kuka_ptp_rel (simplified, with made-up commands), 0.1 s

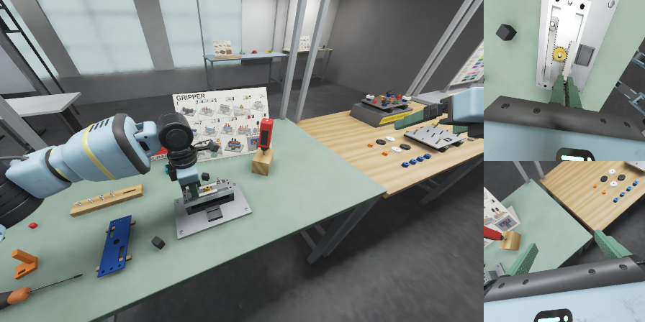R joints 134 79 -81 119 -107 81 -133, 517 -423 315, 71 -10 -70, -15 -99 0, 110. L joints 109 34 -81 99 87 -95 -3, 505 143 100, -1 -2 -100, -93 -37 2, 6. Torso joints 421. Base. Head 0 40. Camera 191 0 488, 76 0 -64, 0 -100 0

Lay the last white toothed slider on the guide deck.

L: PTP_REL {A1 -0.43, A2 -0.11, A3 -0.18, A4 -0.39, A5 -0.24, A6 0.26, A7 -0.29}
L: GRIP(0.0)
